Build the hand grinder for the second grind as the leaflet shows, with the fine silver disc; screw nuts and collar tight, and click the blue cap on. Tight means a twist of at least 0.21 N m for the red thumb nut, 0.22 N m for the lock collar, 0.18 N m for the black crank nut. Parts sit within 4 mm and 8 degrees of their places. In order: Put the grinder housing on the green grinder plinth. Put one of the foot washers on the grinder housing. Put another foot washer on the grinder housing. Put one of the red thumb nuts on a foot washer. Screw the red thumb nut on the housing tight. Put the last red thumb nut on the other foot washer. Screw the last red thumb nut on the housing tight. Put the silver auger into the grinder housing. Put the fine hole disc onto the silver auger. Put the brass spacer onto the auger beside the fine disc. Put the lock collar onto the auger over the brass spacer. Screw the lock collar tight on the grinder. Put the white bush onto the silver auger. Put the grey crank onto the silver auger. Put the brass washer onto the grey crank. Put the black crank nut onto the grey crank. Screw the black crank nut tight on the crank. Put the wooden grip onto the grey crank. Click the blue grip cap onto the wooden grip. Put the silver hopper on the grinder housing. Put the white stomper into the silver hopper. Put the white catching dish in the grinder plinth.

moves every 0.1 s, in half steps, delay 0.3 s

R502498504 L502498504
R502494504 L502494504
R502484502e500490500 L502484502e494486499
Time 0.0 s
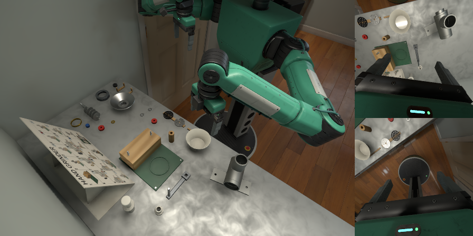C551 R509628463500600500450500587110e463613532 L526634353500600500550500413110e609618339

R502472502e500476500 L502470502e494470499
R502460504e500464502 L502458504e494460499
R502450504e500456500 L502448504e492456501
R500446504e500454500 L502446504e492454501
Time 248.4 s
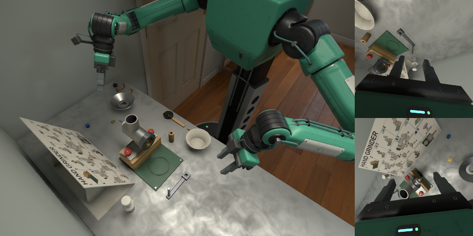C551 R430634392481589459476537590093e442623501 L541654323455589494508497400046e655630327

B501499536
B501499550
B501499558
B501499559
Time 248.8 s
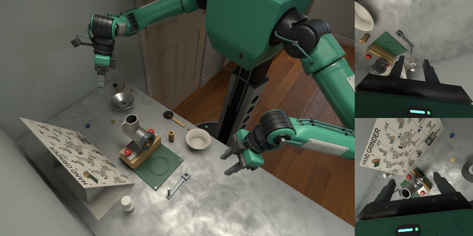C551 R434634384483589457471537588093e440623493 L548654321455589492513497401046e662630331

B501499552
B500500538
B500500521
hold
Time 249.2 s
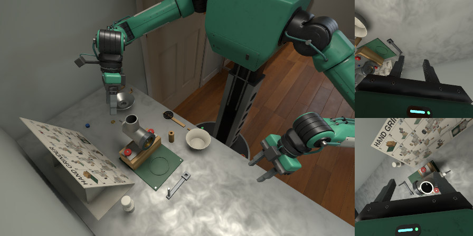C551 R449634360490589456457536582093e437623468 L573654316457589485529498404046e683630346

hold
hold
hold
hold
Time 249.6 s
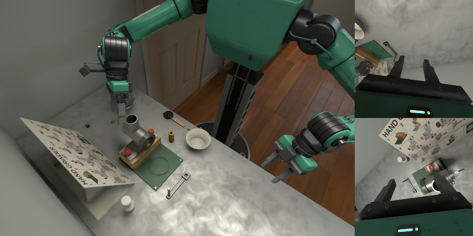C551 R453634355492589455454537581093e437623463 L578654316458589483533497406046e687630350

R526518497500500500503
R551540489504498500485
R576558479512490503500
R593566475522482504481
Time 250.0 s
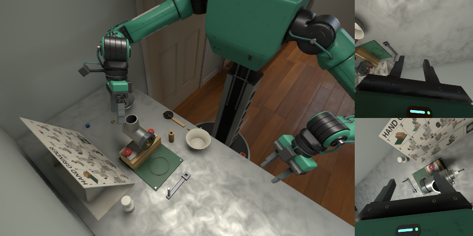C551 R455635355492589455454537581096e438624462 L578654316458589483533497406046e687630350

R603576476528478505500
R600578480528476503490
R600582484526476501500
R598586484526476501489e555518431
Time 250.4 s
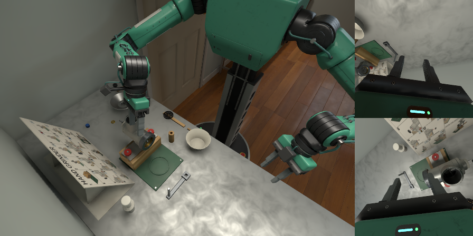C551 R474650349494594468444524579067e445628450 L578654316458589483533497406046e687630349

R594590481526476501500e561518432
R591592479524478498500e567520434
R586598480522480498500
R576600483518482498500
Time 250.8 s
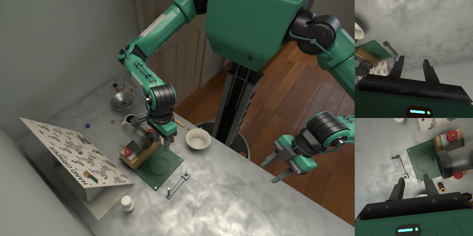C551 R495669345497599486430508571046e457632435 L578654316458589483533497406046e687631349

R564602484510488497500
R552598487502496498503
R531580493
R510554497498500500495
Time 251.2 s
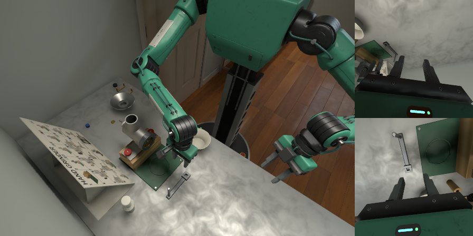C551 R510688341499600500422500563046e469637426 L578654316458589483533497406046e687631349

R500526500
R500506502
hold
hold
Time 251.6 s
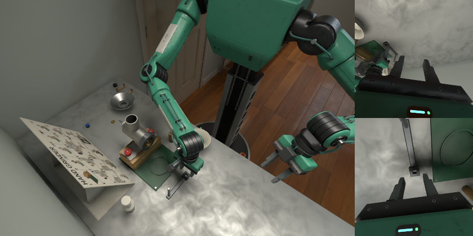C551 R516704339500600501422499562044e478643424 L578654316458589483533497406046e687631349

hold
hold
R498516504
R498534504e508504501
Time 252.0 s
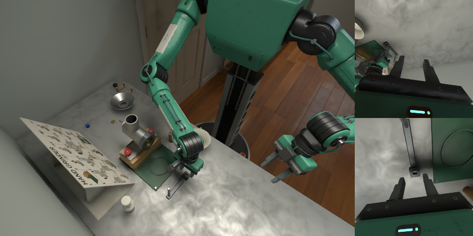C551 R516704339500600500422500562044e478644424 L578654316458589483533497406046e687631349

R499542506
R499538506
R499536506500502500500
R498528502
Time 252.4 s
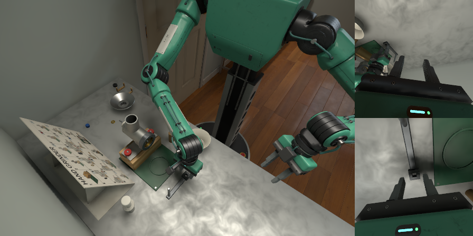C551 R515710339500600500422500562044e479645425 L578654316458589483533497406046e687630349

R500514502
hold
R500498504
R500498504498500500460
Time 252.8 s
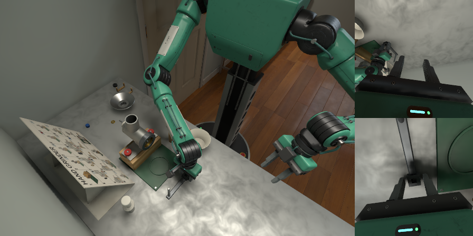C551 R515717339500600500422500563044e481647425 L578654316458589483533497406046e687630349

R500498502498500500460
R500498502500500500460
hold
hold
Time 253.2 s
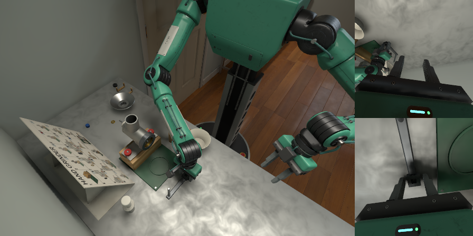C551 R515717339500600500422500563044e481647426 L578654316458589483533497406046e687630349

R500498504500500500460
R500498504500500500490
R500498504500500500490
R500498502500500500490
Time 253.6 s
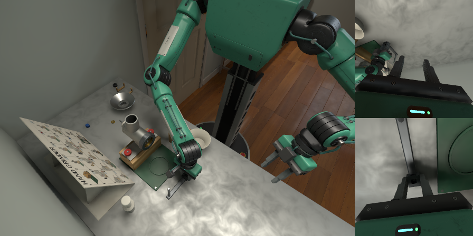C551 R515717339500600500422500563030e481647425 L578654316458589483533497406046e687630349

hold
hold
hold
hold
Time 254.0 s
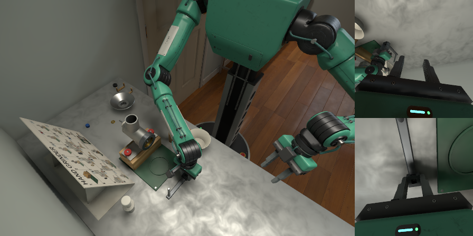C551 R515717339500600500422500563030e481647425 L578654316458589483533497406046e687630349

hold
hold
R500498502
hold
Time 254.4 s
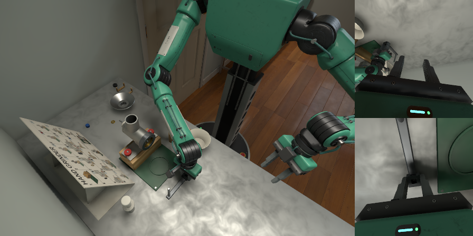C551 R515717339500600500422500563030e481647425 L578654316458589483533497406046e687630349

hold
R500470502
R502440504498500496500
R509422511488498481500
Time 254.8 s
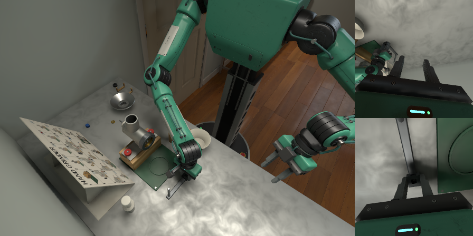C551 R515717339500600500422500563030e481647425 L578654316458589483533497406046e687630349

R516414526479498464500e440508558
R521404554483502452500e434518578
R522398581491506447500e441524589
R517398594499506448500e451524592
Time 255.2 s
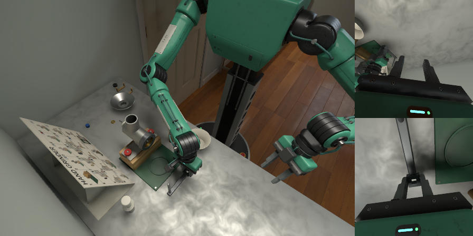C551 R517703341514599493423515561030e473647432 L578654316458589483533498406046e687630349

R508400599501504452500e457520592
R496404604502504456500
R481408609506506458500
R465414611510508459500
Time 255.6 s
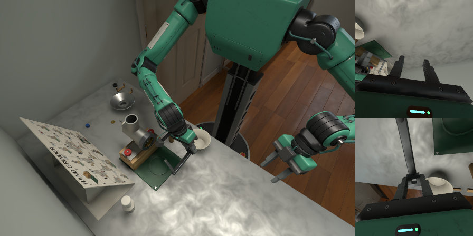C551 R521681360548587488436544564030e461652452 L578654316458589483533497406046e687630349

R451420612514510461500
R438432604518514464500
R426446595522518464500
R409462584526522460500
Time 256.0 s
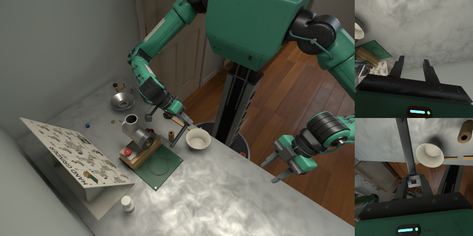C551 R514663383571570490456555571030e453653474 L578654316458589483533497406046e687630349

R394476574530528457500
R384490559533534451500
R377500542532540445500
R375512524528544440500
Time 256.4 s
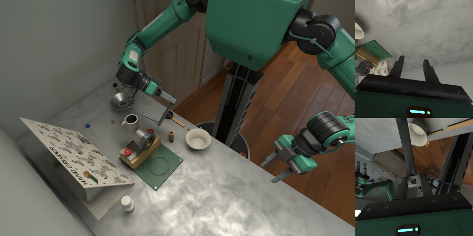C551 R495654400586549488484549586030e448649498 L578654316458589483533497406046e687630349

R377524508522546438500
R382538494515544445500
R383550483514540459500
R385560465515536473500
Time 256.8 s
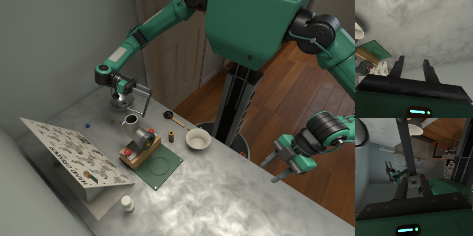C551 R468657406593515466529527592030e450649511 L578654316458589483533497406046e687630349

R392566453516532481500
R413564447515524485500
R441556448515516489500
R478536458511510495500
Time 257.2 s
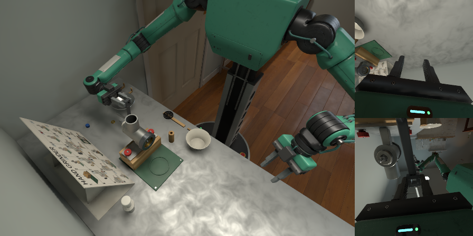C551 R443669399582499443557508582030e452654504 L578654316458589483533497406046e687630349

R507514473506504499500
R513502487
hold
hold
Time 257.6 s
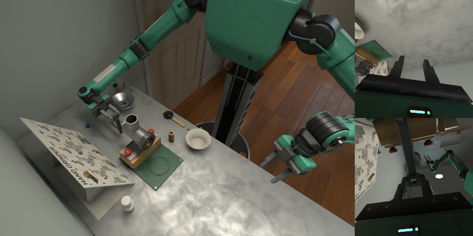C551 R436678390578499437563498578030e453655494 L577654316458589483533497406046e687630349

hold
hold
hold
R504496500
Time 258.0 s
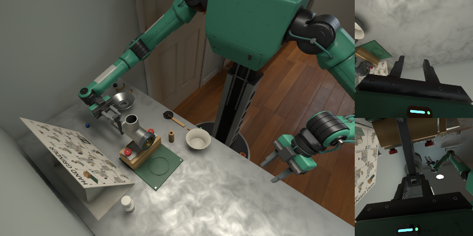C551 R437678389578500437563498578030e453655493 L578654316458589483533497406046e687630349

hold
hold
hold
R509496495502500498500
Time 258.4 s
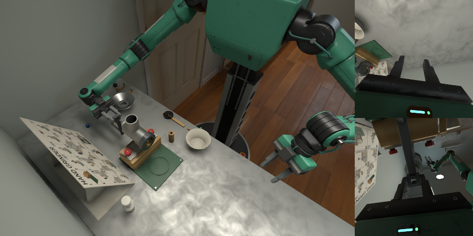C551 R437678389578500437563498578030e453655493 L578654316458589483533497406046e687630349

R517494488504500498500
R521494486502500498500 L502498502
R519494486
R519496486
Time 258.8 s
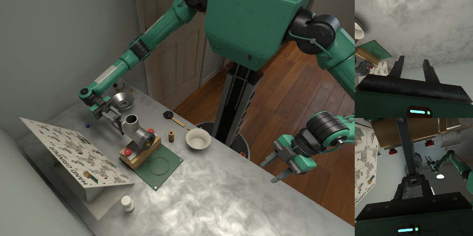C551 R439678388578500437563496578030e453655493 L578654316458589483533497406046e687630349

R519498488e501500494
R519498488
R517496490
R513496493
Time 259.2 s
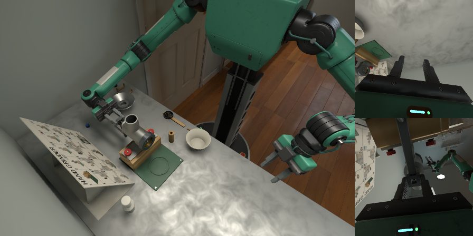C551 R443677384578500437563496578030e454656492 L578654316458589483533497406046e687630349

hold
hold
hold
R506496499
